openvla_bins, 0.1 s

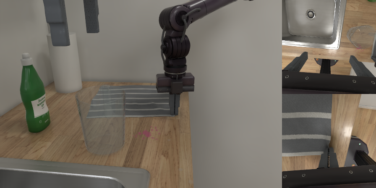R 106 54 794, 2 93 37, 100 -4 4, 2. L -92 -95 366, 3 93 37, 16 -37 92, 110. Camera 360, -3 -93 -37

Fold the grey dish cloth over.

128 128 127 128 128 128 0 128 128 128 128 128 128 255
